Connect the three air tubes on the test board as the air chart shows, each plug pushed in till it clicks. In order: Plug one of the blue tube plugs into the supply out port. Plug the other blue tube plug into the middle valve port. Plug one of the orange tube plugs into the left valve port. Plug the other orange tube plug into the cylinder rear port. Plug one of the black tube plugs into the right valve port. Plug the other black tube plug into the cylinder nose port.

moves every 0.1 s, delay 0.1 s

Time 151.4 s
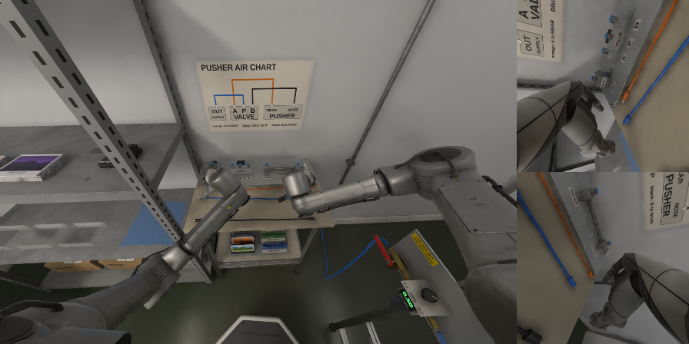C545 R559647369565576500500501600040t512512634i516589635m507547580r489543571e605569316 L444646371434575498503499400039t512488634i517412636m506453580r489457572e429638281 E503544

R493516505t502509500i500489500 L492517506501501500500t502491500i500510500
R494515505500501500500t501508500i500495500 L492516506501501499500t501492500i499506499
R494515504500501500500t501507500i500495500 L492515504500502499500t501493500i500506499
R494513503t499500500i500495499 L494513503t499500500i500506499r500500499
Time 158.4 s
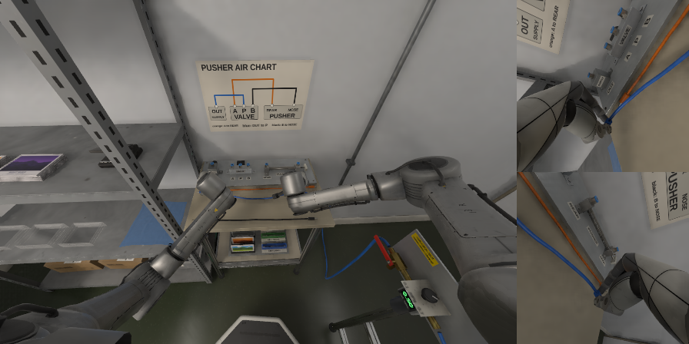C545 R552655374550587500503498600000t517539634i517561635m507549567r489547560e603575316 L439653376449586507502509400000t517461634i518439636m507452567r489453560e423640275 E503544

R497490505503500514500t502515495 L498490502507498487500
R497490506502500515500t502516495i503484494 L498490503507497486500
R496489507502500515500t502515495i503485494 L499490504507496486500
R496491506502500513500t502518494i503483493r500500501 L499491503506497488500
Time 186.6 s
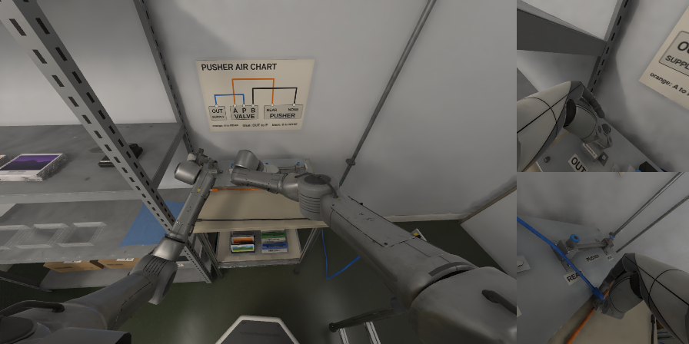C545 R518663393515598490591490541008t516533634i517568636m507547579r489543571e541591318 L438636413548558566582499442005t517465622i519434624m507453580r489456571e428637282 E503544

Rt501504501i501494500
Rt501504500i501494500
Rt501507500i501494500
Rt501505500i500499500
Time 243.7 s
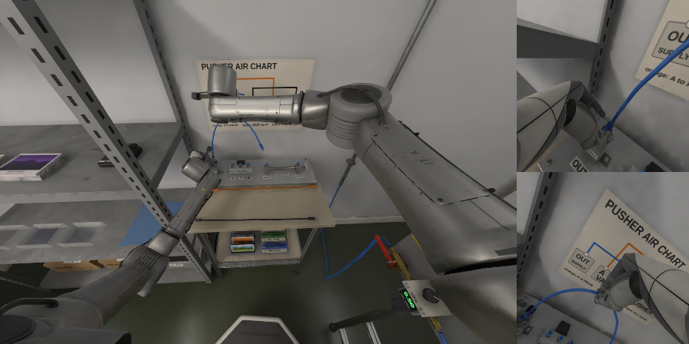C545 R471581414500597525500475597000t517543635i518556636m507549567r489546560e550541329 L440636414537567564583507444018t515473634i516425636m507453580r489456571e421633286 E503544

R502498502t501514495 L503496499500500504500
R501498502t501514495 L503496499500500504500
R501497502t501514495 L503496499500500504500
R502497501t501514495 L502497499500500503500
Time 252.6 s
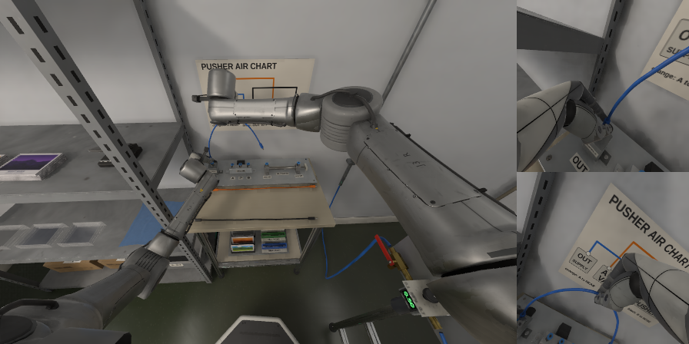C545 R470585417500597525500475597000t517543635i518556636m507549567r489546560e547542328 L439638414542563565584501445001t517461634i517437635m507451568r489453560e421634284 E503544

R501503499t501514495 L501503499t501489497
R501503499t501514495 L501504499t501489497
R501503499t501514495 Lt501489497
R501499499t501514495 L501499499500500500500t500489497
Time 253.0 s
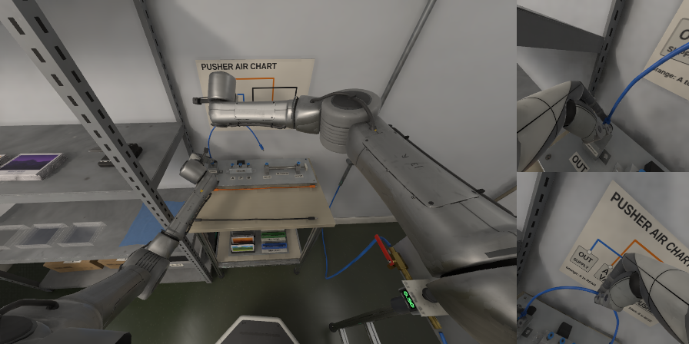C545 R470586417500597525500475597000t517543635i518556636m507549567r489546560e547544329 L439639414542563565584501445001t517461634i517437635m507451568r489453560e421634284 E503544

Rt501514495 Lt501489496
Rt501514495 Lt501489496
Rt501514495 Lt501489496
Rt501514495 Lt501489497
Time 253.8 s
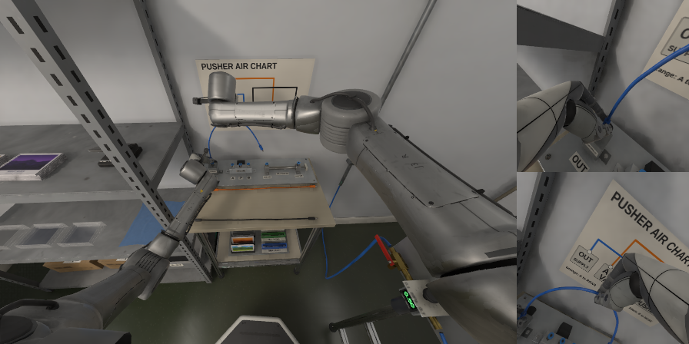C545 R470586417500597525500475597000t517543635i518556636m507549567r489546560e547543328 L439639413542563565584501445001t517461634i517437635m507451568r489453560e422634284 E503544

Rt501514495 Lt503469486i504530485
Rt501514495 L500499499t504469486m500500499r500500499
Rt501514495 L500500499t503470486i504530485
Rt501514495 L501501499t504470486
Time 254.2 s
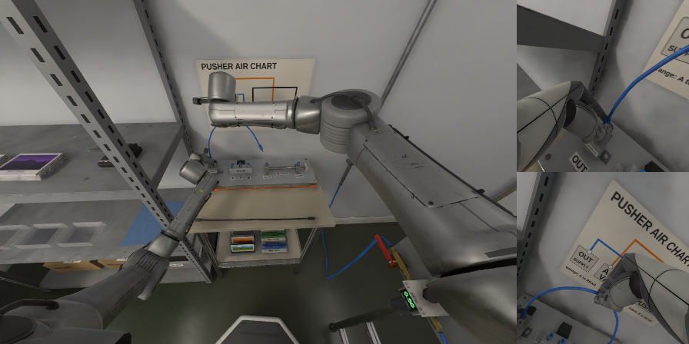C545 R470586417500597525500475597000t517543635i518556636m507549567r489546560e547543328 L439639414542563565584501445000t517460634i518438635m507451568r489454561e421634284 E503544

Rt501514495 L501502499t504470486
Rt501514495 Lt503470486
Rt501514495 L501503499t503470487
Rt501514495 L501504499t503470487
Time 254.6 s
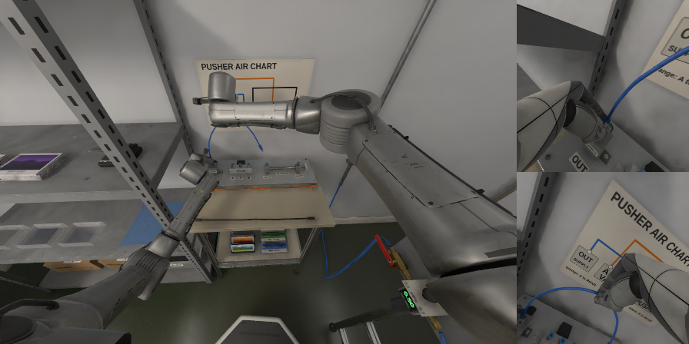C545 R470586417500597525500475597000t517543635i518556636m507549567r489546560e547544329 L439639414542563565584501445000t517460634i518438635m507451568r489454560e422635284 E503544

Rt501514495 Lt503470487
Rt501514495 Lt503470486
Rt501514495 Lt503470486
Rt501514495 Lt503470486
Rt501514495 Lt503470486
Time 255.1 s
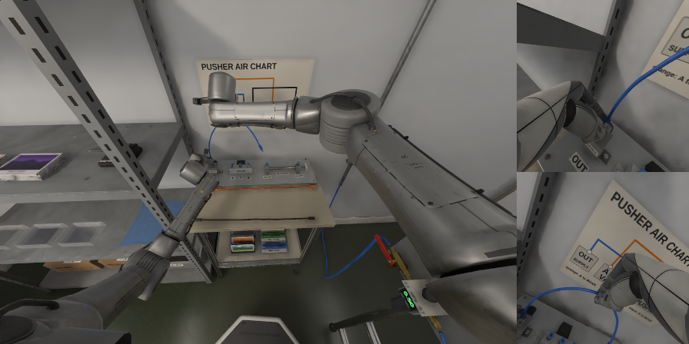C545 R470586417500597525500475597000t517543635i518556636m507549567r489546560e546544329 L439639414542563565584501445000t517460634i518438635m507451568r489454560e422635284 E503544

Rt501514495 Lt503470487
Rt501514495 Lt503470487
Rt501514495 L500504499t503470487
Rt501514495 L500505498t504470486
Rt501514495 L501506498t504470486
Rt501514495 L501507499t504470486
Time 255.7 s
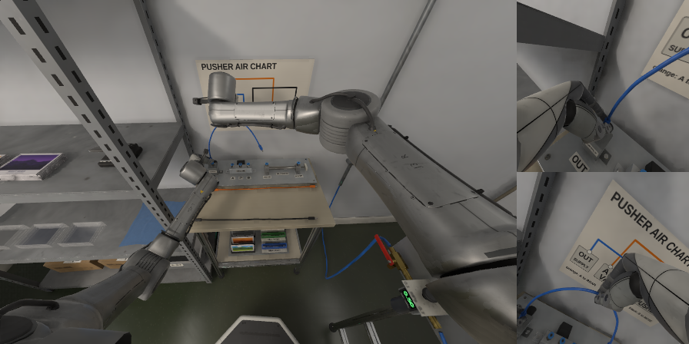C545 R470586417500597525500475597000t517543635i518556636m507549567r489546560e546544329 L439640414542563566584501445000t517460634i518438635m507451568r489454560e422635284 E503544

Rt501514495 L500508499t503470487
Rt501514495 L500509499t503470487
Rt501514495 L501509499t503470487
Rt501514495 L501510499t503470487
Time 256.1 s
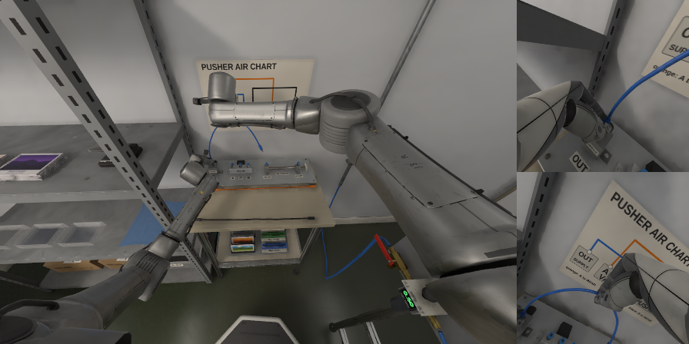C545 R470586417500597525500475597000t517543635i518556636m507549567r489546560e546544329 L439640414542562566583501445000t517460634i518438635m507451568r489454560e422635284 E503544

Rt501514495 Lt503470487
Rt501514495 Lt503470486
Rt501514495 Lt504470486
Rt501514495 Lt504470486
Rt501514495 Lt504470487
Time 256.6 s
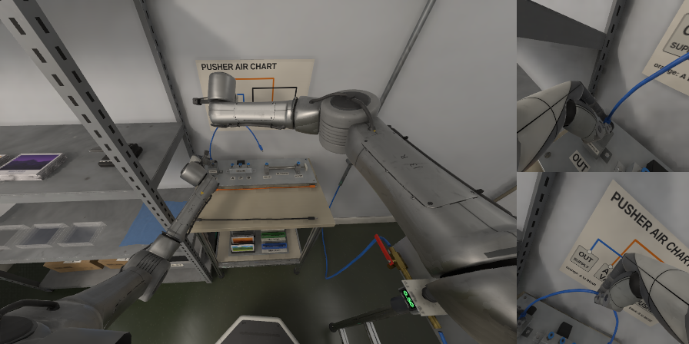C545 R470586417500597525500475597000t517543635i518556636m507549567r489546560e546544329 L439641414542562566584501445000t517460634i518438635m507451568r489454560e422635284 E503544

Rt501514495 Lt504470487
Rt501514495 Lt504470487
Rt501514495 Lt504470487
Rt501514495 L500505499t504470486
Rt501514495 L500503499t504470486
Rt501514495 L500502499t504470486
Rt501514495 L501501499t504470486
Rt501514495 Lt504470486
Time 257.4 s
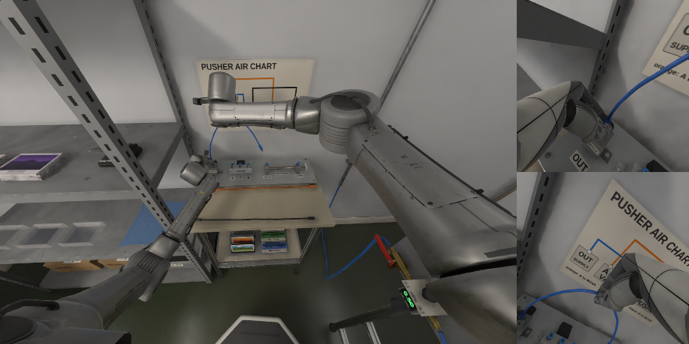C545 R470586417500597525500475597000t517543635i518556636m507549567r489546560e546544329 L439641414542563565584501445000t517460634i518438635m507451568r489454560e422635284 E503544

Rt501514495 L501500499t504470486
Rt501514495 L500499499t504470486
Rt501514495 L500497499t504470486
Rt501514495 Lt504470486
Rt501514495 L500496499t504470486
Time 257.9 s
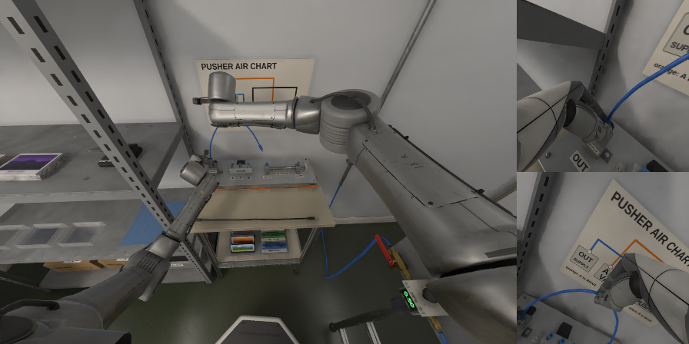C545 R470586417500597525500475597000t517543635i518556636m507549567r489546560e546544328 L439641414542563565584501445000t517460634i518438635m507451568r489454560e422635284 E503544

Rt501514495 Lt504469486
Rt501514495 Lt504469486
Rt501514495 Lt504469486
Rt501514495 Lt504469486
Rt501514495 Lt504469486
Rt501514495 Lt504469486
Rt501514495 L501496498t504469486
Rt501514495 L501495498t504469486
Rt501514495 L501494499t504469486
Rt501514495 L501492499t504469486
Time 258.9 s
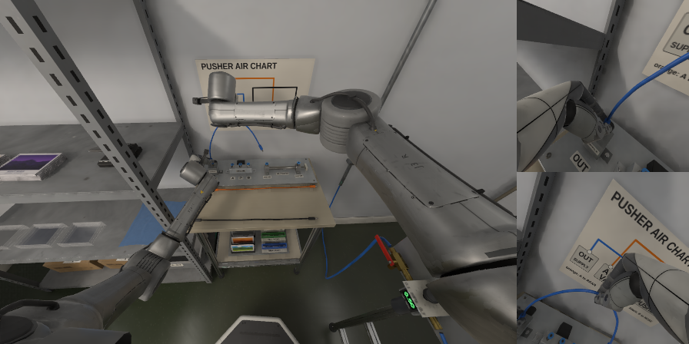C545 R470586416500597525500475597000t517543635i518556636m507549567r489546560e547543328 L439641413542563565584501445000t517461634i518438635m507451568r489454560e422635283 E503544

Rt501514495 Lt504469486
Rt501514495 L501498498500500500500t504469486
Rt501514495 Lt504469486
Rt501514495 Lt504469486
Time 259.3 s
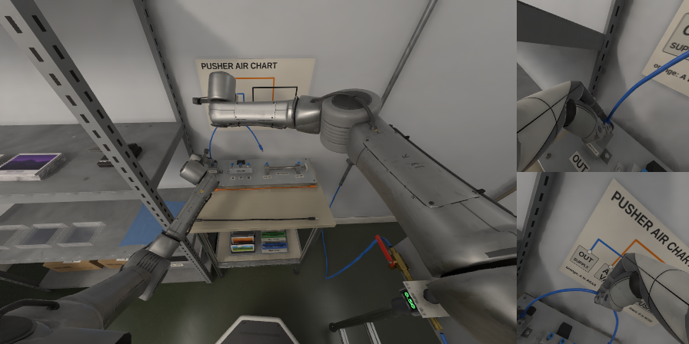C545 R470586416500597525500475597000t517543635i518556636m507549567r489546560e547543328 L439640413542563565584500445000t517461634i517438635m507451568r489454560e422635283 E503544

Rt501514495 Lt504469486
Rt501514495 Lt504469486
Rt501514495 Lt504469486
Rt501514495 Lt504471487i506528486
Rt501514495 Lt501485495i502514495
Rt501514495 Lt500501500i501500500
Rt501514495 Li500499500
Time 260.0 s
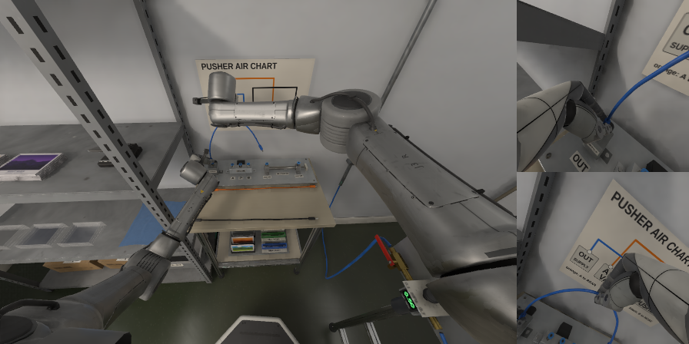C545 R470586416500597525500475597000t517543635i518556636m507549567r489546560e547543328 L439640413542564565584500445000t517461634i517438635m507451568r489454560e422635284 E503544

Rt501514495
Rt501514495 Lt500500499i500500499
Rt501514495 Lt500501500i500499500
Rt501514495 Lt499505500i499495500m500500501r500500501
Rt501514495 Lt499509500i499490500m500502504r500502505
Rt501514495 Lt498511500i499489500m500501504r500503507
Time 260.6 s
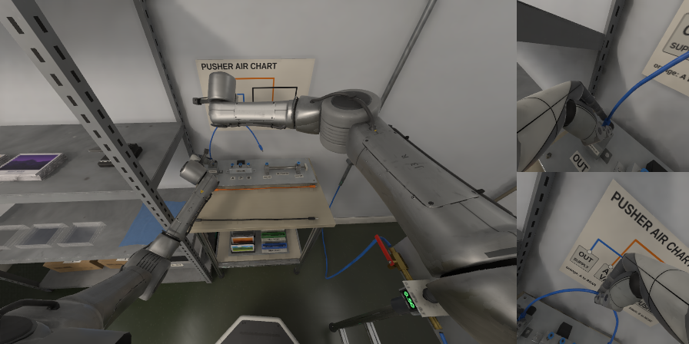C545 R470586417500597525500475597000t517543635i518556636m507549567r489546560e547543328 L439640413542563565584500445007t516466634i517433635m507451568r489454561e422635284 E503544

Rt501514495 Lt499509500i500491500m500501508r500502507
Rt501514495 Lm500499505r500500506
Rt501514495 Lm500500507r500500504
Rt501514495
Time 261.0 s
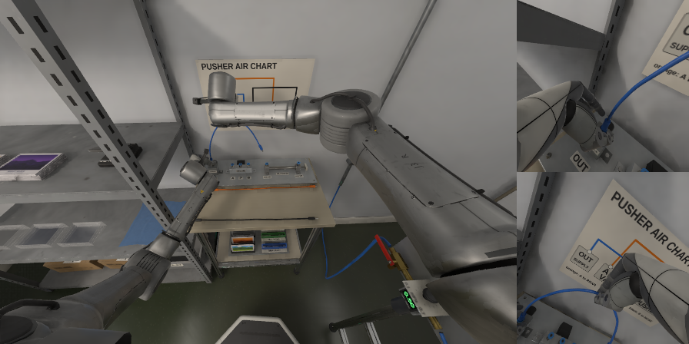C545 R470586417500597525500475597000t517543635i518556636m507549567r489546560e547544328 L439640413542564565584500445022t514475634i517423635m507453576r489457569e422635284 E503544

Rt501514495
Rt501514495
Rt501514495
Rt501514495 L501498498
Rt501514495 L500498498
Rt501514495 L499498497
Rt501514495 L499498496
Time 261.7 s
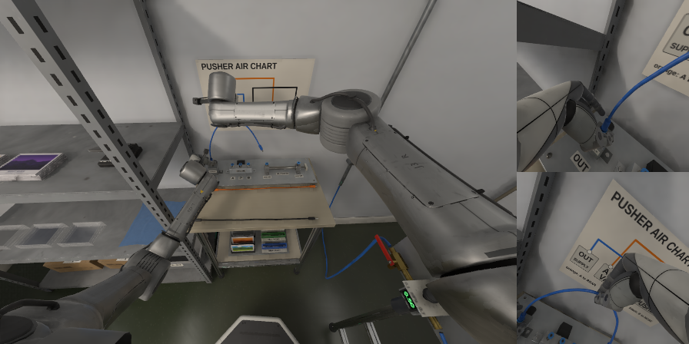C545 R470586417500597525500475597000t517543635i518556636m507549567r489546560e547544328 L439640413542563565584500445023t514476634i517422635m507453580r489457571e422635284 E503544

Rt501514495 L499498495
Rt501514495 L499497494
Rt501514495 L499496493
Rt501514495 L499495492
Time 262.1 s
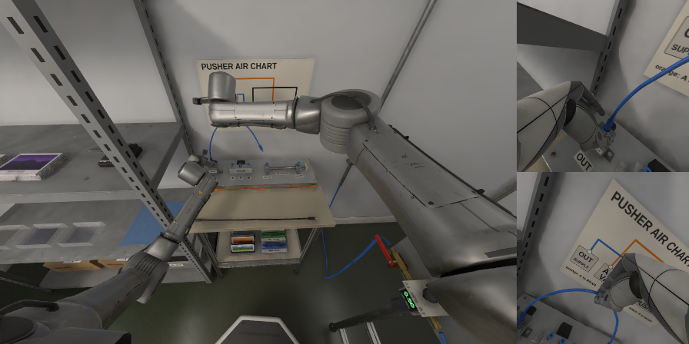C545 R470586417500597525500475597000t517543635i518556636m507549567r489546560e547544328 L438640412542563565584500445023t514476634i517422635m507453580r489457571e421635282 E503544

Rt501514495 L500495491
Rt501514495 L500494489
Rt501514495 L501492486
Rt501514495 L501490483
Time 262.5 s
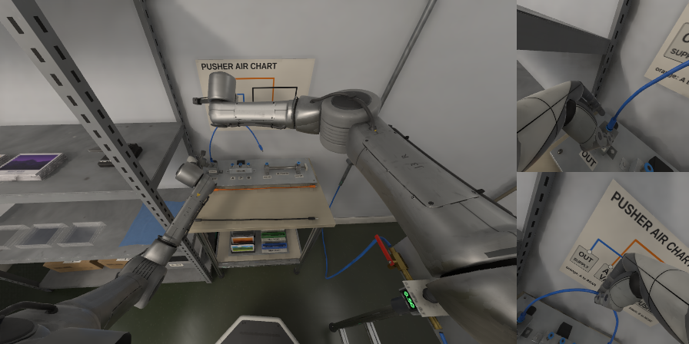C545 R470586417500597525500475597000t517543635i518556636m507549567r489546560e547544328 L438638407542564565584500445023t514476634i517422635m507453580r489457571e420636280 E503544

Rt501514495 L503488484
Rt501514495 L504487487e496500497
Rt501514495 L508485492500501499500
Rt501514495 L512485496501502497500
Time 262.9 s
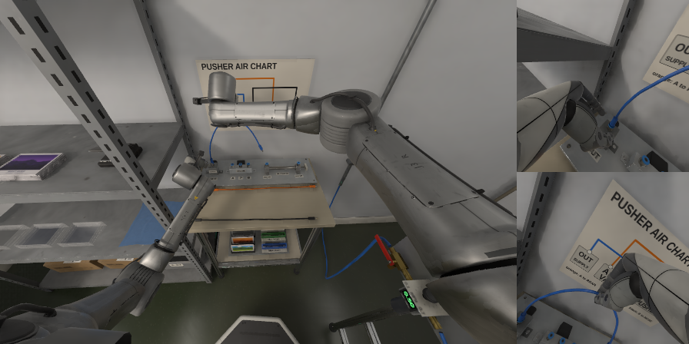C545 R470586417500597525500475597000t517543635i518556636m507549567r489546560e547544329 L439633402542563565584500445023t514476634i517422635m507453580r489457571e419638276 E503544

Rt501514495 L519485498501503494500
Rt501514495 L525484498501504492500
Rt501514495 L531484498501505489500
Rt501514495 L536484498501506487500e511499507
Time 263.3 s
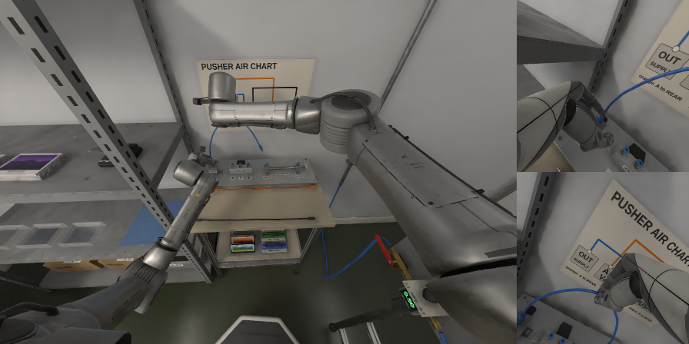C545 R470587417500597525500475597000t517543635i518556636m507549567r489546560e547544328 L447627401551558563581493441023t514476634i517422635m507453580r489457571e422638278 E503544

Rt501514495 L539485498502507487500
Rt501514495 L541485498502507487500
Rt501514495 L542486498501506487500e511499508
Rt501514495 L541489498501506489500e503496510
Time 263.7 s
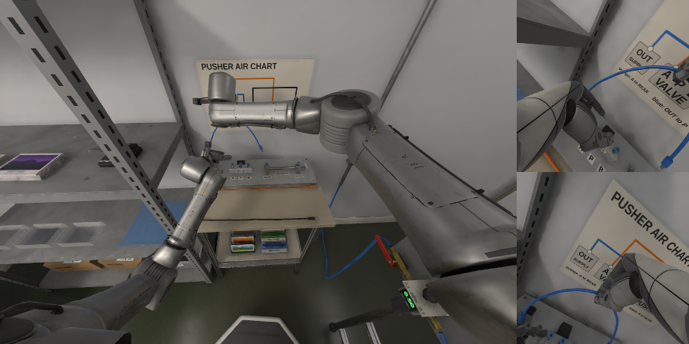C545 R470587417500597525500475597000t517543635i518556636m507549567r489546560e547544328 L464621401567545559572480434023t514476634i517422635m507453580r489457571e428638279 E503544

Rt501514495 L537493498501504492500e505496508
Rt501514495 L534494499501503494500e504495510
Rt501514495 L532496502e504494513
Rt501514495 L529499507e506492516
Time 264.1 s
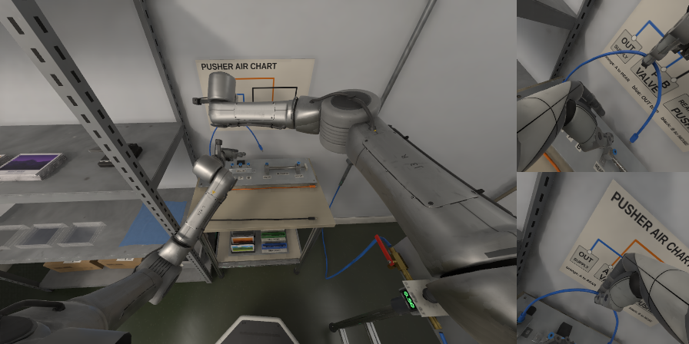C545 R470586417500597525500475597000t517543635i518556636m507549567r489546560e546543328 L479618401574537556566473430023t514476634i517422635m507453580r489457571e430637283 E503544

Rt501514495 L527498512e505489519
Rt501514495 L524499515e506487521
Rt501514495 L520498516e506487521
Rt501514495 L519498514e503486520
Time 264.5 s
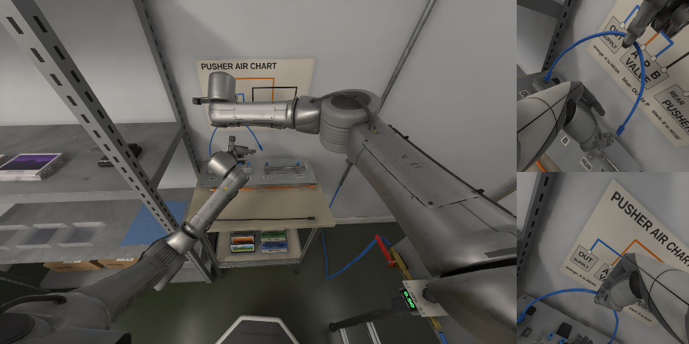C545 R470586417500597525500475597000t517543635i518556636m507549567r489546560e546544328 L490618407575536556566473430023t514476634i517422635m507453580r489457571e432633290 E503544

Rt501514495 L516499511
Rt501514495 L513500508
Rt501514495 L512500506e505493510
Rt501514495 L510501505
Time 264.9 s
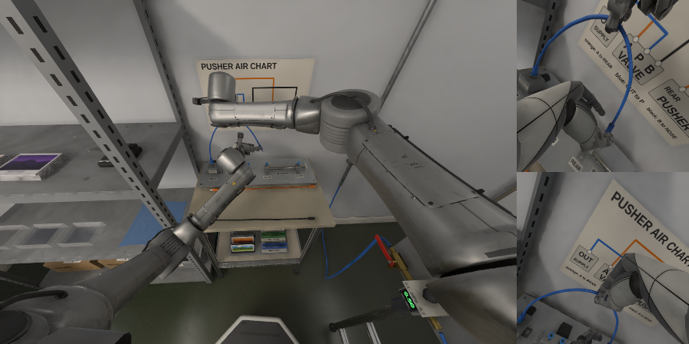C545 R470586416500597525500475597000t517543635i518556636m507549567r489546560e546543328 L496618412575536556566472430023t514476634i517422635m507453580r489457571e435629295 E503544

Rt501514495 L508502505e499492510
Rt501514495 L507503503
Rt501514495 L505503503e499494507
Rt501514495 L506502502
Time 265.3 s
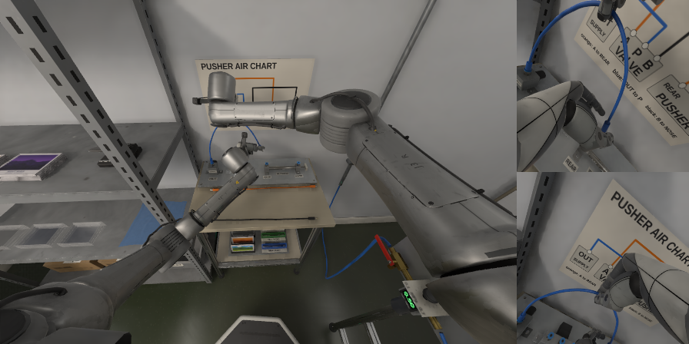C545 R470586416500597525500475597000t517543635i518556636m507549567r489546560e546543328 L499620414575536556566472430023t514476634i517422635m507453580r489457571e435627299 E503544

Rt501514495 L504501501
Rt501514495 L503501500
Rt501514495 L502501500
Rt501514495
